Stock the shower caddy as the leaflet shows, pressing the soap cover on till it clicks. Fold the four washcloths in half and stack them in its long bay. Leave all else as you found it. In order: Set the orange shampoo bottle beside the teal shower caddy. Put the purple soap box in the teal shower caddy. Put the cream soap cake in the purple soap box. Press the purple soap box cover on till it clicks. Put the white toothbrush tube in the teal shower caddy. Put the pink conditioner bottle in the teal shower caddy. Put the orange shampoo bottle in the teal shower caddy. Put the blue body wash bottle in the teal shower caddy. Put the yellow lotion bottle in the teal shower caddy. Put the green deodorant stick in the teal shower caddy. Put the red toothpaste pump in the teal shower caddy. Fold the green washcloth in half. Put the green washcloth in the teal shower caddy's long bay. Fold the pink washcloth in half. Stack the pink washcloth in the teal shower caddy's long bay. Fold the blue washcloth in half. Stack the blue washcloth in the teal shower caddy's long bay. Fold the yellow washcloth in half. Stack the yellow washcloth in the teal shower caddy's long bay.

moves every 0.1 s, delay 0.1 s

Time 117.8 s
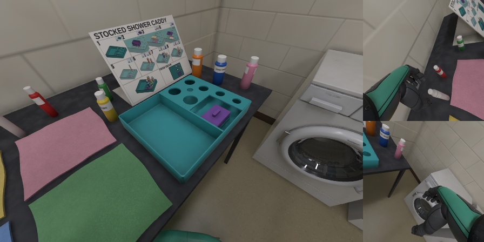C547 R628549298500600500526500596082t515498624i521595625m503595625r487595621l473596606e625516191 L355540327500600500503500400045t515483625i521423626m504423625r488423621l473421609e377532233 E506534

hold
hold
hold
L500505500t500498500i500502500m500501500r500504500l500504500
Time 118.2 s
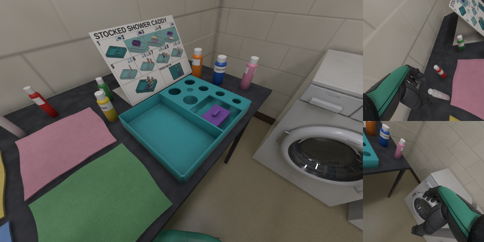C547 R628549298500600500526500596082t515498624i521595625m503595625r487595621l473596606e625516191 L355540327500600500503500400045t515483625i521423626m504423625r488423621l473421609e377532233 E506534

L500511499t500492499i500504499m500502500
L501514499t500497500i500503500r500502500l500501500
L501513499t500495500i500503500r500501500l500501500
L500512500t501489498i500506499m500504499
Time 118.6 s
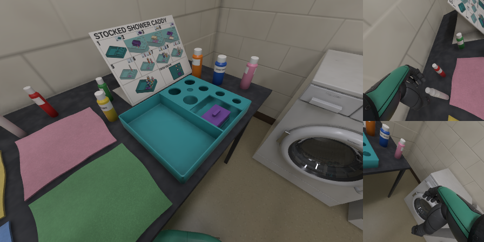C547 R628549298500600500526500596082t515498624i521595625m503595625r487595621l473596606e625516191 L355545327500600500503500400038t515479624i521426625m504425625r488426621l473424609e377533230 E506534

L500511500t500499500i500501500m500501500
L500509500t500503500m500502500
L500506499
L500503500
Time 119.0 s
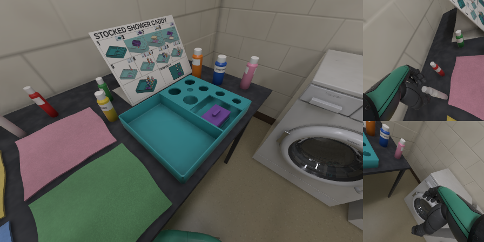C547 R628549298500600500526500596082t515498624i521595625m503595625r487595621l473596606e625516191 L355549326500600500504500400035t515478624i521428625m504427625r488427621l473425609e377533228 E506534

L500501500
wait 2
Lt500496500i500505500m500505500r500505500l500505500
hold
Lt500496500i500505500m500505500r500505500l500505500
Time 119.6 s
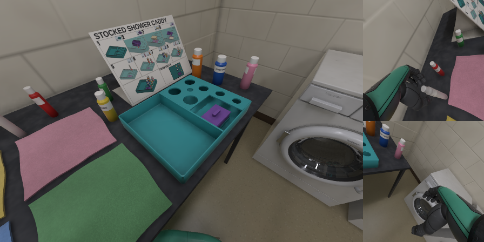C547 R628549298500600500526500596082t515498624i521595625m503595625r487595621l473596606e625516191 L355550327500600500503500400033t515477624i521430625m504430625r488429621l472427609e377533228 E506534

Lt500496500i500505500m500505500r500505500l500505500
Li500505500m500505500r500505500l500505500
Lt500497500i500505500m500505500r500505500l500505500
Lt500496500i500505500m500505500r500505500l500505500
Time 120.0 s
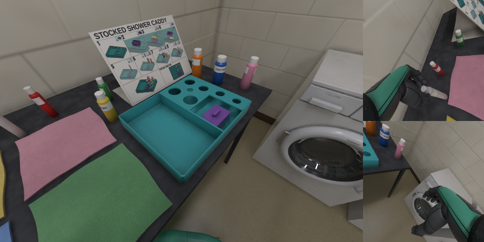C547 R628549298500600500526500596082t515498624i521595625m503595625r487595621l473596606e625516191 L355550327500600500503500400022t515473624i521436625m504436625r488435621l472433609e377533228 E506534

Lt500496500i500505500m500505500r500505500l500505500
Lt500496500i500506500m500505500r500505500l500505500
Lt500496500i500506500m500505500r500505500l500506500
Lt500501500i500501500m500505500r500505500l500506500
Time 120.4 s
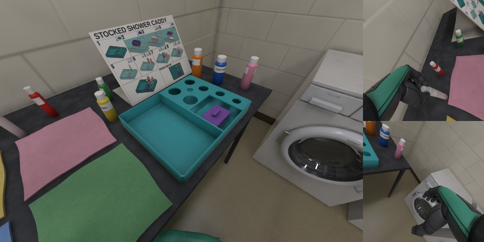C547 R628549298500600500526500596082t515498624i521595625m503595625r487595621l473596606e625516191 L355550327500600500503500400013t515469624i521441626m504442625r488441622l472439609e377533228 E506534

Lm500505500r500505500l500506500
Lt500495499i500504499m500501500r500506500l500505500
Lt501487497i500508498m500500499
Lt501486497
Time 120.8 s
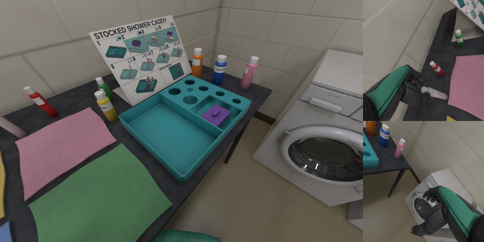C547 R628549298500600500526500596082t515498624i521595625m503595625r487595621l473596606e625516191 L355550327500600500503500400011t515470625i521443626m504445626r488448622l472446609e377533228 E506534

Lt501487496i499508497m501502498
Lm501504498
L500495500t501488496i499509497
L501485499
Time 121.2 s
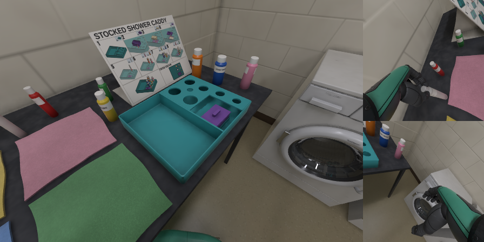C547 R628549298500600500526500596082t515498624i521595625m503595625r487595621l473596606e625516191 L355550327500600500503500400010t515468624i521443626m504443625r488449622l472447609e377533229 E506534

L506476497t501487496
L514472495i499510496
L524473495
L534478496t502486496m500505498e499502503
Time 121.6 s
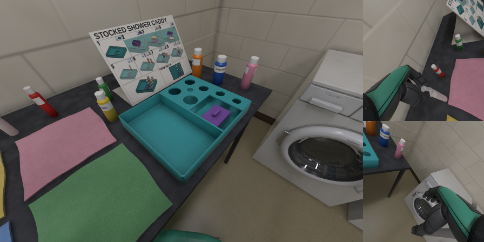C547 R628549298500600500526500596082t515498624i521595625m503595625r487595621l473596606e625516191 L359540325500600500504500400009t515467624i522443626m504443625r488449622l472447609e377532230 E506534

L540483498t502485495i499511496
L542487499t502483495
L543490500
L543492501
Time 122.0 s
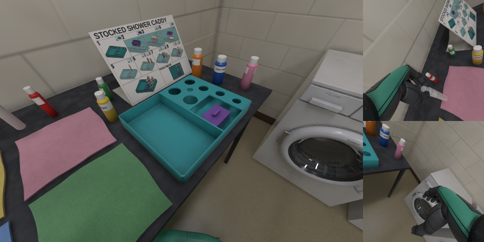C547 R628549298500600500526500596082t515498624i521595625m503595625r487595621l473596606e625516191 L376533324499600500504500400009t515467624i522443626m504444625r488449622l472447609e377532231 E506534

L543492502t502484495
L543494503
L543495504
L542495504
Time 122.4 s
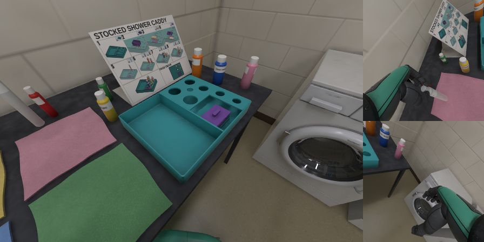C547 R628549298500600500526500596082t515498624i521595625m503595625r487595621l473596606e625516191 L395530325499600500504500400009t515467624i522443626m504443625r488449622l472447609e377530235 E506534

L542495505
L543496506500501499500
L544496507500502499500
L543496507499504500500i498512495m500506497
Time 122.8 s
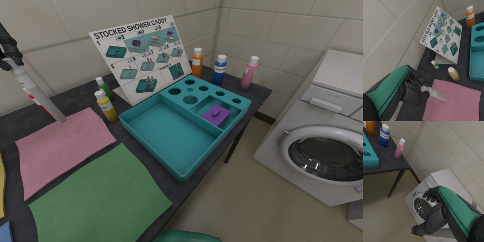C547 R628549298500600500526500596082t515498624i521595625m503595625r487595621l473596606e625516191 L413529328500600500503500400009t515467624i522443626m504443625r488449622l472447609e378528244 E506534

L543495508500505500500e508489525
L543495510500504499500e510487525
L543496511500504499500e511487528
L543498512500505500500e513489529
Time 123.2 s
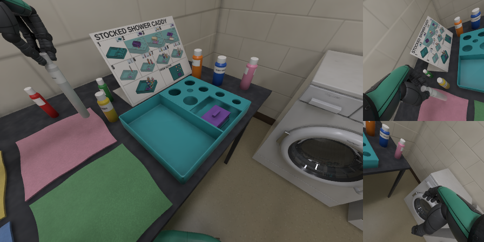C547 R628549298500600500526500596082t515498624i521595625m503595625r487595621l473596606e625517191 L431527332500600500497500400009t515467624i521443626m503444625r488449622l472447609e382523256 E506534

L541498513500505500500e514489528
L539498512500504500500e514489525
L535498511501503499500e516491525
L530498511501503499500e515492521
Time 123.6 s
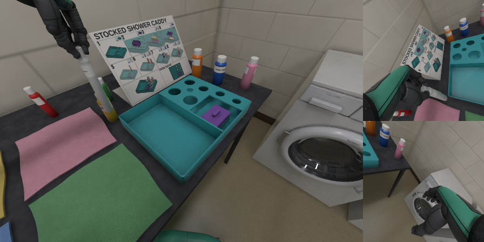C547 R628549298500600500526500596082t515498624i521595625m503595625r487595621l473596606e625516191 L449526337500600499490499400009t515467624i521443626m503444625r488449622l472447609e388518267 E506534

L525499510500503500500
L522499509500503500500
L515500506
L507499502
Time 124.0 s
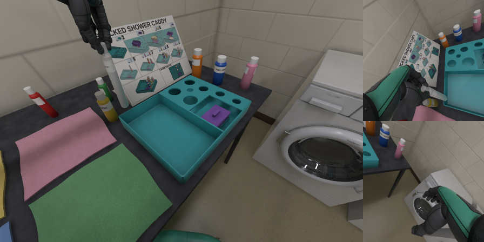C547 R628549298500600500526500596082t515498624i521595625m503595625r487595621l473596606e625516191 L459526341500600499486499401009t515467624i521443626m503444625r488449622l472447609e393516274 E506534

L501499500
hold
hold
hold
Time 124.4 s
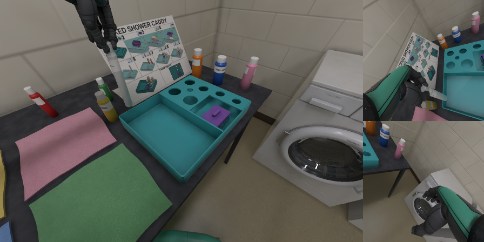C547 R628549298500600500526500596082t515498624i521595625m503595625r487595621l473596606e625516191 L460526342500600500486500401009t515467624i521443626m503444625r488449622l472447609e394516274 E506534

L514501509
L528503518501500500500
L539505524
L542505527501500499500
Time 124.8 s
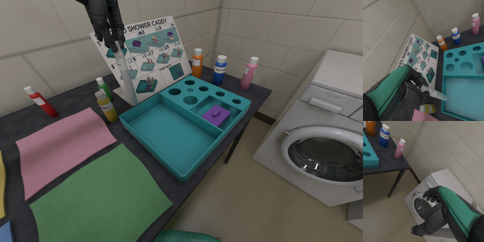C547 R628549298500600500526500596082t515498624i521595625m503595625r487595621l473596606e625516191 L468527347500600500486500401009t515467624i521443626m503444625r488449622l472447609e401514282 E506534

L543505527
L543506527e536493524
L543506527e538492522
L543505527502500499500e539494519
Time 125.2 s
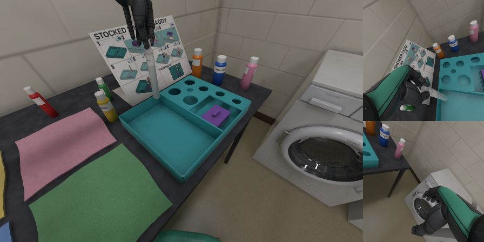C547 R628549298500600500526500596082t515498624i521595625m503595625r487595621l473596606e625516191 L486530359501600500486500401009t515467624i521443626m503444625r488449622l472447609e417512292 E506534

L542505526
L539504525
L535503522
L530503519
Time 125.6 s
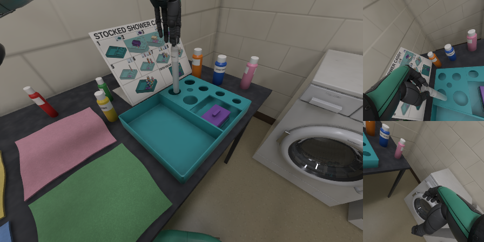C547 R628549298500600500526500596082t515498624i521595625m503595625r487595621l473596606e625516191 L503531369501600501486501401009t515467624i521443626m503444625r488449622l472447609e434510299 E506534

L525502516502500499500
L519501513
L510501507
L503500502
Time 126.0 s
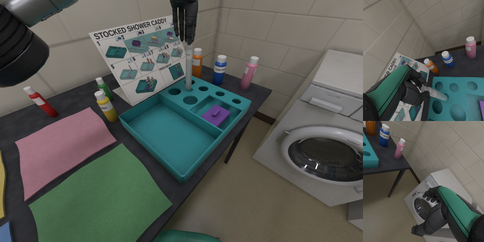C547 R628549298500600500526500596082t515498624i521595625m503595625r487595621l473596606e625516191 L513533376502600502486502401009t515467624i521443626m503444625r488449622l472447609e444511300 E506534

hold
hold
hold
hold
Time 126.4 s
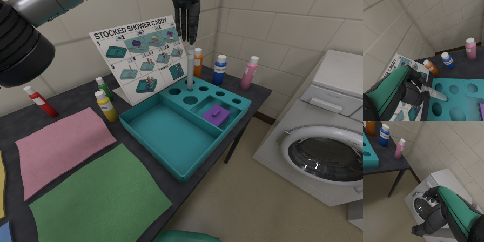C547 R628549298500600500526500596082t515498624i521595625m503595625r487595621l473596606e625516191 L513533376502600503486503401009t515467624i521443626m503444625r488449622l472447609e444511300 E506534

L500499500
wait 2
L500499500
Lt501485495i499513495m501505498
hold
L500500499
L500501498
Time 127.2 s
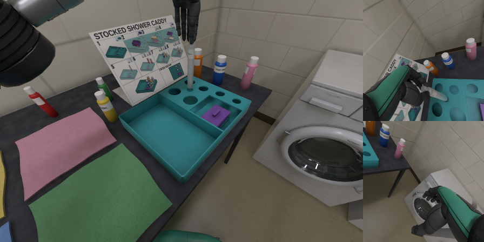C547 R628549298500600500526500596082t515498624i521595625m503595625r487595621l473596606e625516191 L513532376502600503486503401009t515467624i521443626m504444625r488449622l472447609e444511300 E506534

L500503498
L499504499
L499504500
L500504500
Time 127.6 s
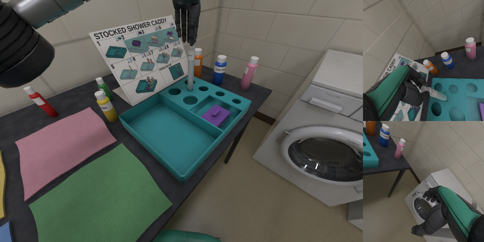C547 R628549298500600500526500596082t515498624i521595625m503595625r487595621l473596606e625516191 L513534376502600503486503401009t515467624i521443626m504444625r488449622l472447609e443511301 E506534

L500504500
L500504499
L500504499
L500504500
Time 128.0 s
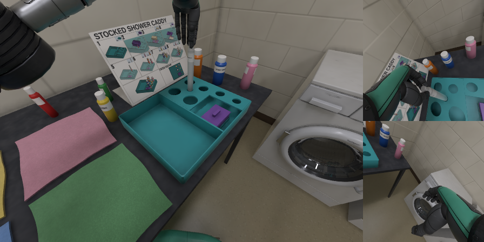C547 R628549298500600500526500596082t515498624i521595625m503595625r487595621l473596606e625516191 L513536376502600503486503401009t515467624i521443626m504444625r488449622l472447609e443512301 E506534

L500504500
L500504500
hold
hold
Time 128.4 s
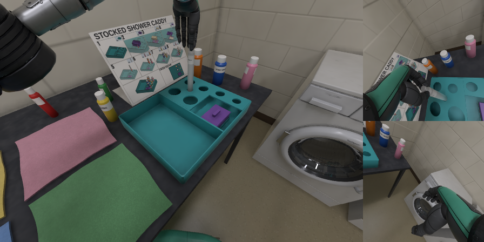C547 R628549298500600500526500596082t515498624i521595625m503595625r487595621l473596606e625516191 L513538376502600503486503401009t515467624i521443626m504444625r488449622l472447609e442513301 E506534

hold
L500502499
L500505499e497499499
L500508500
